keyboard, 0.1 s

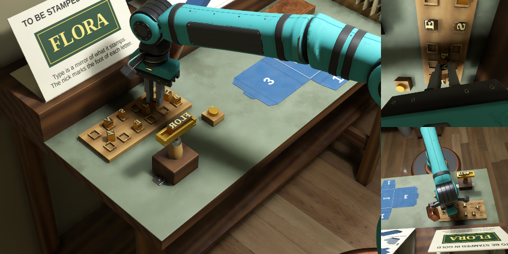R -54 1020 1155, 0 100 0, -88 0 47, 16. Base. Camera 1059, 2 69 72, 100 -3 0

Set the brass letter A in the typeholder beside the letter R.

> r13 q1 x16
